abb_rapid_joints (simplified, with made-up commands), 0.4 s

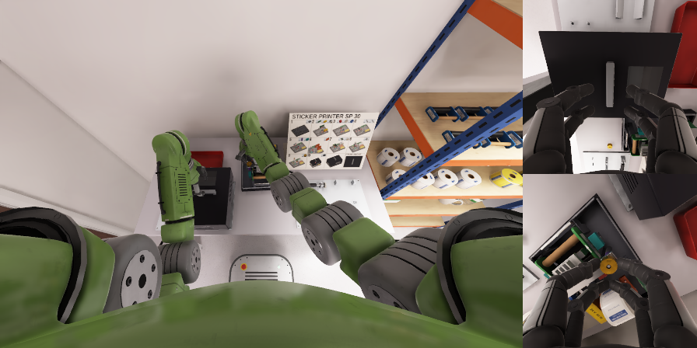R joints -27 39 7 51 139 119 108, 584 54 111, 0 0 -100, 53 85 0, 19, tips 19 -19 146, 18 16 146, -18 4 146, -18 -7 146. L joints 10 -38 82 69 120 148 -70, 413 255 188, 0 0 -100, 100 0 0, 46, tips 18 31 147, 18 -31 146, -18 -31 147, -18 31 146. Torso joints 848. Base. Head 0 60. Camera 100 2 827, 50 0 -87, 0 -100 0
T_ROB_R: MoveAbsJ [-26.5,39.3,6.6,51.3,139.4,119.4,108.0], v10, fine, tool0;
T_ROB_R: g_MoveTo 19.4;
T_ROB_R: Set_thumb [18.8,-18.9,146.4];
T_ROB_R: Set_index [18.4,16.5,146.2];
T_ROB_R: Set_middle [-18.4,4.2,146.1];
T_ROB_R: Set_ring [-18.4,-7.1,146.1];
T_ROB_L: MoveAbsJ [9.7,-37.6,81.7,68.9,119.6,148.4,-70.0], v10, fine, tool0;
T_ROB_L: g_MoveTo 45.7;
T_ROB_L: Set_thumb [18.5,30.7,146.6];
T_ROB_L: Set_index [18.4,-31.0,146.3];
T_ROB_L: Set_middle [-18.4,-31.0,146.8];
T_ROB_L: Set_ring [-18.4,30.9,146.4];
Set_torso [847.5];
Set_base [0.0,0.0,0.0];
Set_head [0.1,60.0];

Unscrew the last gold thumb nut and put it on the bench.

T_ROB_R: MoveAbsJ [-26.9,40.5,6.9,48.5,140.2,118.0,90.9], v30, fine, tool0;
T_ROB_R: g_MoveTo 4.4;
T_ROB_R: Set_thumb [18.7,-10.3,143.5];
T_ROB_R: Set_index [18.4,4.7,142.1];
T_ROB_R: Set_middle [-18.4,-8.0,140.2];
T_ROB_R: Set_ring [-18.4,3.8,141.0];
T_ROB_L: g_MoveTo 46.5;
T_ROB_L: Set_thumb [18.5,30.9,146.6];
T_ROB_L: Set_index [18.4,-31.9,146.0];
T_ROB_L: Set_middle [-18.4,-31.7,146.5];
T_ROB_L: Set_ring [-18.4,31.2,146.1];
Set_base [-0.1,0.1,0.0];
